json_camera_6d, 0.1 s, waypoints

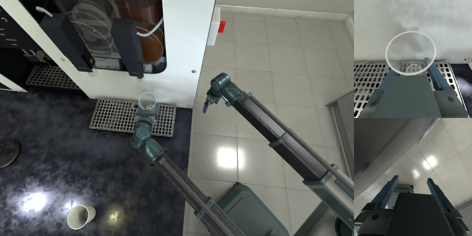R 189 -64 956, 0 38 92, 78 -58 24, 80. L -134 -63 833, 2 -58 81, 100 3 0, 64. Camera 1739, 0 -38 -92
{"right": {"position": [0.189, -0.064, 0.956], "rotation": [-0.627, -0.720, 0.297, 0.779, -0.579, 0.241], "gripper": 0.080}, "left": {"position": [-0.134, -0.063, 0.833], "rotation": [0.019, -0.811, -0.584, 1.000, 0.026, -0.003], "gripper": 0.064}}

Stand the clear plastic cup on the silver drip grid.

{"right": {"position": [0.189, -0.063, 0.956], "rotation": [-0.627, -0.721, 0.296, 0.779, -0.579, 0.241], "gripper": 0.080}, "left": {"position": [-0.134, -0.062, 0.845], "rotation": [0.018, -0.841, -0.541, 1.000, 0.025, -0.004], "gripper": 0.062}}
